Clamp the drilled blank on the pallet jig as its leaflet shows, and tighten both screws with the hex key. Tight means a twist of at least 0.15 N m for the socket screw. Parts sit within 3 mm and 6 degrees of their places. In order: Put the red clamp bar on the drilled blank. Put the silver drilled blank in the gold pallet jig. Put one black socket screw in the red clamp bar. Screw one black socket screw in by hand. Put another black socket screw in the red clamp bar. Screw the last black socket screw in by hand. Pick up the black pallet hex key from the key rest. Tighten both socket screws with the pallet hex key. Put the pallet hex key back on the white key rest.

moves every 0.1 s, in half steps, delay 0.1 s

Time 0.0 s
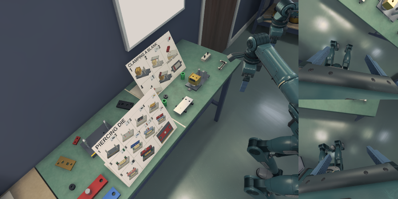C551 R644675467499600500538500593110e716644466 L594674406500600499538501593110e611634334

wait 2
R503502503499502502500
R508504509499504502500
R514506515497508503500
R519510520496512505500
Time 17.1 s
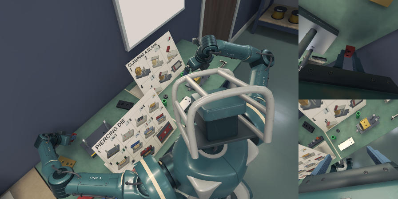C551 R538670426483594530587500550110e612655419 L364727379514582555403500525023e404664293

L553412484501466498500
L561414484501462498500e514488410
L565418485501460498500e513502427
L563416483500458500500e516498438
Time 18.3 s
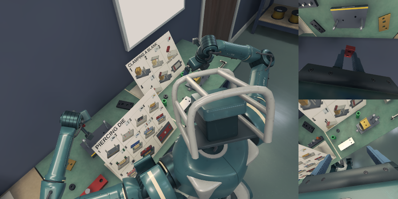C551 R538670426483594530587500550110e612655419 L402675367466581547419500442023e410653270

L544444486498472499500
L532462491499480498500
L516480494498488499500
hold
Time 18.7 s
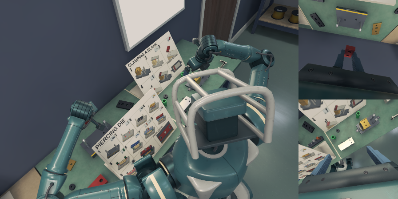C551 R538670426483594530587500550110e612655419 L409666365459582541429500429023e411645273

L502500501
hold
hold
B500498500
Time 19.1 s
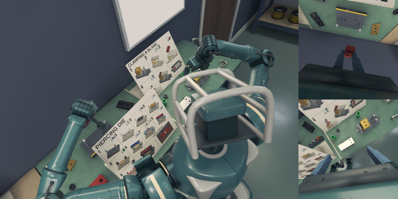C551 R538670426483594530587500550110e612655419 L409666365459582541429500429023e411645274

B501495501
B502491501
B502487502
B502483502
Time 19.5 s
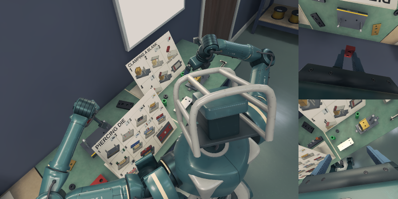C551 R540670428483594530587500550110e614655422 L411667367459582540429500429023e413645276

B503480503
B504477503
B505474504
B505471504
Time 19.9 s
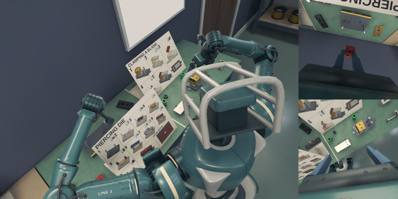C551 R547670435482594529586500551110e621655429 L419667372459582540430500428023e421645280

B505468504
B506466504
B506464505
B507463505
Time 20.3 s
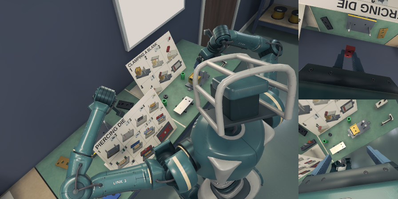C551 R556670443482594529585500552110e630655439 L428667379458582540431500428023e432645288

B507462505
B507461505
B506460506
B507459506
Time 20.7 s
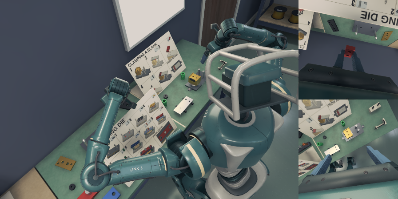C551 R567670454482594529585500553110e641655451 L440667388458582539432500427023e445645297

B507459506
B507460505
B506462505
B506463505
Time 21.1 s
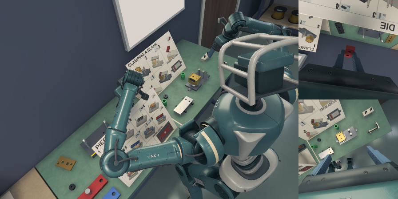C551 R577670465481594529584500555110e652655463 L452666397457582538433500426023e459645306

B506464505
B506466504
B506468504
B505471504
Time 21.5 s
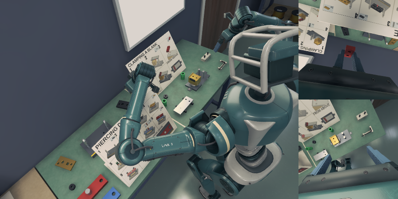C551 R587670475481594528583500556110e661655474 L462666406456582538434500425023e470645315

B505473504
B504476503
B503479503
B503483502
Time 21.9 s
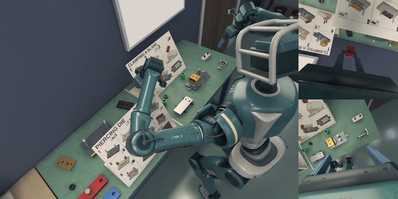C551 R594670483480594528582500557110e668655482 L470666412456582537435500424023e478645321

B502487502
B502491501
B501494501
hold
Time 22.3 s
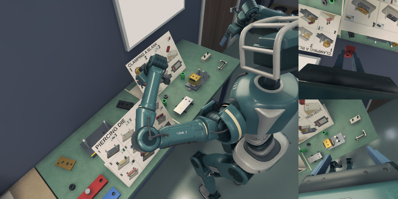C551 R596670485480594528582500557110e670655485 L472666414456582537435500424023e481645323

hold
hold
R493506494500512500500e496492501
R488512490498524499500e490476499
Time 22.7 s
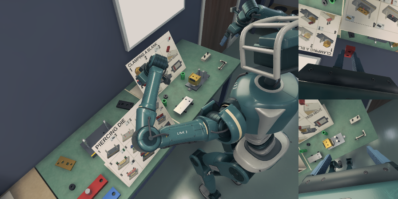C551 R595670485481594528584500554110e670655485 L472666414456582537435500424023e482645323

R482518484498540501500e480466498
R475524478496552501495e470452495
R467532470494568500500e456438493
R462536466494580500496e440432491
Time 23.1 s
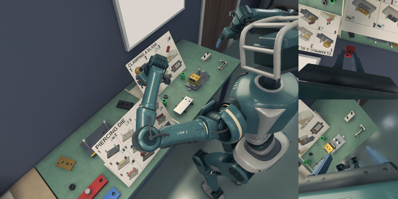C551 R590676481492595530598502521105e664645485 L472667414456582537435500424023e482645323

R457542461493590502500e427434487
R455546456493598502497e414448488
R453546453493602502500e409470492
R451546453493600502500e410488495
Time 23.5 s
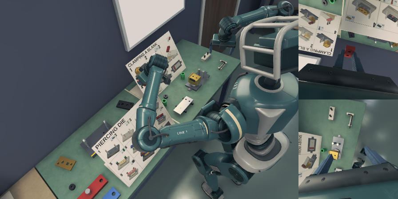C551 R581685472511596524589502454098e646634482 L472666414456582537435500424023e482645323

R449548452494600505500e419496493
R447548451496600507495e428500491
R447546451497600510500e436504490
R446546451499600510497e443506490
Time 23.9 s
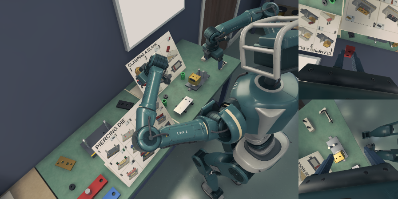C551 R570695462519598509536502407093e630634481 L472666414456582537435500424023e482645323

R445546453502600509500e448504487
R445546453502600509497
R445548453502600509500
R443546454502600509497
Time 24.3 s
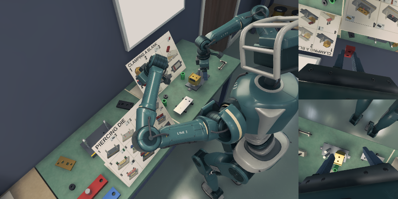C551 R558705452515599497465502406087e619635478 L472667414456582537435500424023e482645323

R442546456504600509500
R442546456506600508497
R444546457509600505500e444490463
R441546458510600503497e439488453
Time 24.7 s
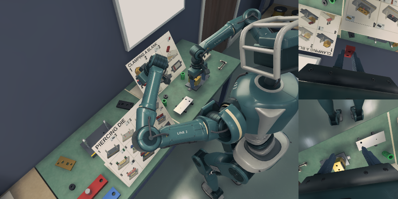C551 R546714443506600492412502453082e609635472 L472666414456582537435500424023e482645323

R443546459510600501500e436492448
R445546459510600501500e437496444
R449542462508594502500e440496441
R453538468508584502496e448500443
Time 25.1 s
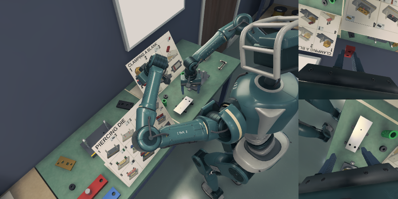C551 R534724434502600496402503522079e595634461 L472666414456582537435500424023e482645323

R462530472506570502500
R469524477506556502500
R477518485504542501500
R484514489502528501500e484510485
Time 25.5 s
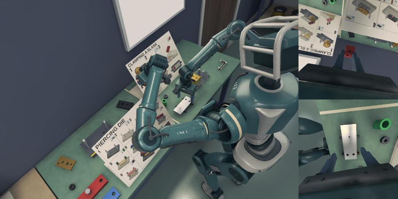C551 R527729429500600499420500560075e587635452 L472666414456582537435500424023e482645323

R493508494502514501500e492510498
R499502498
hold
hold
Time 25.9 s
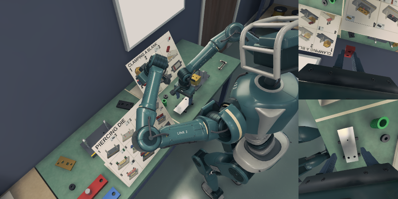C551 R527730428500600500424500565075e586636451 L472666414456582537435500424023e482645323

R498518501500500500497
R497538503500500500495e489532509
R499550504e489546518
R499550502e492550521
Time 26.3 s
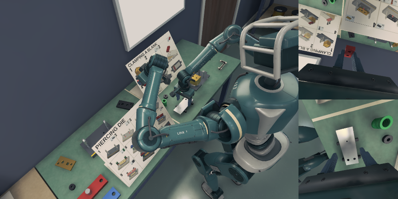C551 R526737429500600500424500565070e585642453 L472667414456582537435500424023e482645323

R499546502e492548519
R500538500e496540515
R500520500e497526510
R500508500e499512504
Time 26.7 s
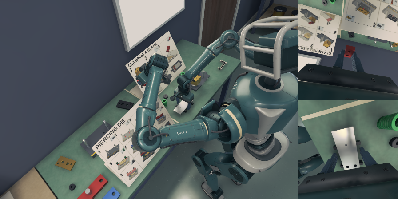C551 R526745429500600500424500565070e584650456 L472667414456582537435500424023e482645323

hold
hold
R500500500500500500460
R500500500500500500460
R500500500500500500460
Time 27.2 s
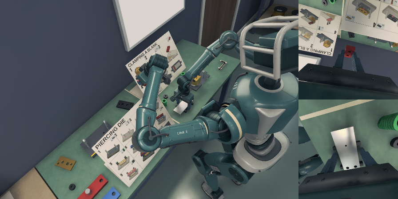C551 R526745429500600500424500565060e584650456 L472666414456582537435500424023e482645323

R501500498500500500460
R501500498500500500490
R500500500500500500490
R500496500500500500490
R500476500
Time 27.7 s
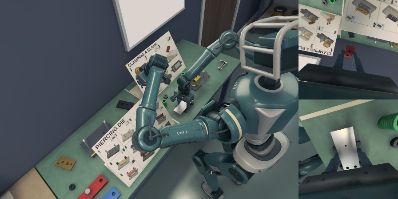C551 R526745429500600500424500566054e584650456 L472666414456582537435500424023e482645323

R500450500
R499420502
R501400502500496500500
R507398512500480500500
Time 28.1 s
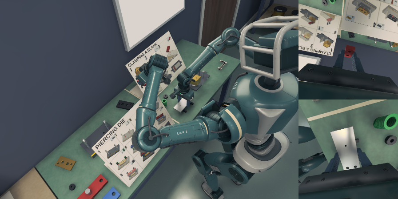C551 R526733430500600500424500565054e587642457 L472667414456582537435500424023e482645323

R514410525500462500500
R524446540498442499500
R531476553498424499500
R537496561500412500500
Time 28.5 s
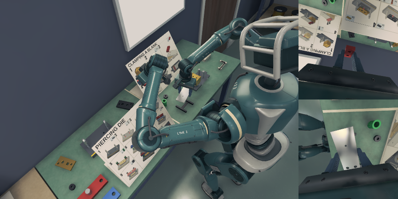C551 R530718435500600500407500537054e596638464 L472666414456582537435500424023e482645323

R539498566500406500500
R539496566500402500500
R539496566500400500500
R539496566500400500500
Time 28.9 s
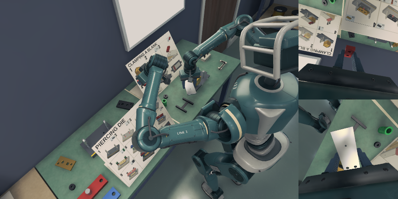C551 R538718449499600500405500470054e607642475 L472667414456582537435500424023e482645323

R541496566498400499500
R539496566498400499500
R539498566500400500500e552516528
R539496566500400500500e552512523
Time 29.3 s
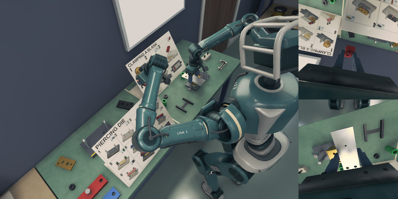C551 R546718463500600499448499414054e619647482 L472667414456582537435500424023e482645323

R541496568500400500500e552518523
R541496568500400500500e550518521
R539498566500402500500e549516516
R537496561500408500500e544514513
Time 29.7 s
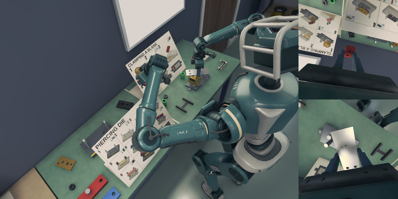C551 R555718477500600500518500402054e629650487 L472666414456582537435500424023e482645323

R532496553498418499500e536514511
R526498545500430500500e527512508
R523504536500444500500e524508505
R514520523500464500500
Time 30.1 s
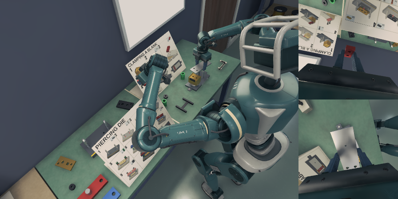C551 R561718488500600500567500426054e636653489 L472666414456582537435500424023e482645323

R507530510500482500500
R503524503
R500506500
hold
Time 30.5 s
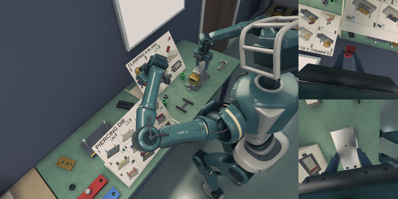C551 R563723490500600500576500435054e637656489 L472667414456582537435500424023e482645323

hold
hold
R490502485493500494500
R481508474489500488500
R477514471489500486500
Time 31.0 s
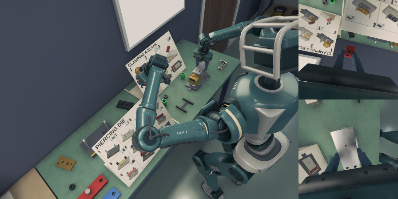C551 R561724488503600497575496435054e632657489 L472666414456582537435500424023e482645323

R481516478493500490500
R491516487495500494500
R495514496
R497506503501500502500
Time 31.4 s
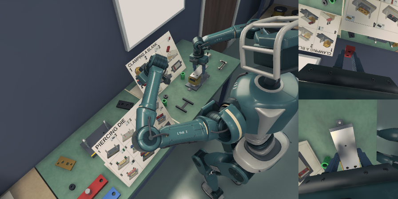C551 R558728485509599492575488435054e627659488 L472667414456582537435500424023e482645323

R497502503505500506500
R498500501509500511500
R498502501513500514500
R498502499509500511500
